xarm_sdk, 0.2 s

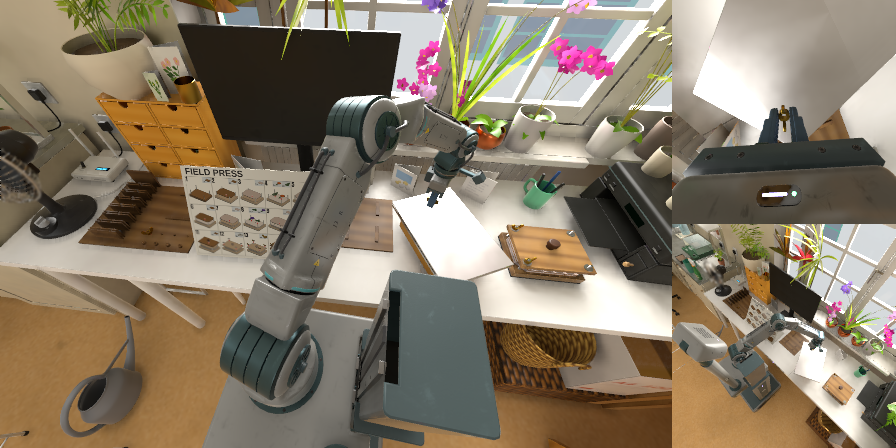R -270 -527 159, 0 1 -100, 36 93 1, 15. Base. Head -80 53. Camera -65 76 773, 10 -60 -80, -99 -17 0
arm.set_servo_cartesian([-269.8, -526.7, 158.9, 179.6, 0.0, 158.7])
arm.set_gripper_position(116)
base.move(0.0, 0.0, 0.0)
head.move(-80.2, 52.7)

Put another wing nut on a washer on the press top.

arm.set_servo_cartesian([-284.2, -537.3, 153.7, 180.1, -0.2, 160.6])
arm.set_gripper_position(0)
base.move(-0.1, 0.0, 0.0)
